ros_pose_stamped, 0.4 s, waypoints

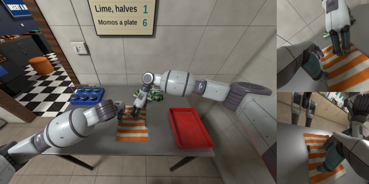R 563 -16 933, 1 1 -100, -78 63 0, 70, tips 21 13 153, 30 104 154, 6 103 154. L 534 118 931, 1 -1 -100, -100 3 -1, 70, tips 21 -13 153, 30 -104 155, 6 -103 154. Base. Head 0 43. Camera 167 0 1501, 73 0 -68, 0 -100 0
right_pose: {position: {x: 0.5631, y: -0.0158, z: 0.9328}, orientation: {x: -0.433, y: 0.902, z: 0.001, w: 0.005}}
right_gripper: {position: 0.0697}
right_thumb: {thumb_x: 0.0212, thumb_y: 0.0132, thumb_z: 0.1534}
right_index: {index_x: 0.0295, index_y: 0.1036, index_z: 0.1542}
right_middle: {middle_x: 0.0059, middle_y: 0.1030, middle_z: 0.1544}
left_pose: {position: {x: 0.5341, y: 0.1183, z: 0.9311}, orientation: {x: -0.696, y: 0.718, z: -0.005, w: 0.000}}
left_gripper: {position: 0.0702}
left_thumb: {thumb_x: 0.0215, thumb_y: -0.0128, thumb_z: 0.1532}
left_index: {index_x: 0.0298, index_y: -0.1037, index_z: 0.1547}
left_middle: {middle_x: 0.0061, middle_y: -0.1032, middle_z: 0.1543}
base: {forward: 0.0000, left: 0.0000, turn_left: 0.000}
head: {pan: 0.000, tilt: 0.750}

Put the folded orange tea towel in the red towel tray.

right_pose: {position: {x: 0.5382, y: -0.0298, z: 0.9302}, orientation: {x: -0.637, y: 0.771, z: -0.003, w: 0.001}}
right_gripper: {position: 0.0703}
right_thumb: {thumb_x: 0.0214, thumb_y: 0.0128, thumb_z: 0.1534}
right_index: {index_x: 0.0295, index_y: 0.1036, index_z: 0.1541}
right_middle: {middle_x: 0.0059, middle_y: 0.1027, middle_z: 0.1544}
left_pose: {position: {x: 0.5343, y: 0.1181, z: 0.9312}, orientation: {x: -0.694, y: 0.719, z: -0.004, w: 0.001}}
left_gripper: {position: 0.0703}
left_thumb: {thumb_x: 0.0215, thumb_y: -0.0130, thumb_z: 0.1532}
left_index: {index_x: 0.0298, index_y: -0.1039, index_z: 0.1547}
left_middle: {middle_x: 0.0061, middle_y: -0.1030, middle_z: 0.1543}
base: {forward: 0.0000, left: 0.0001, turn_left: 0.000}
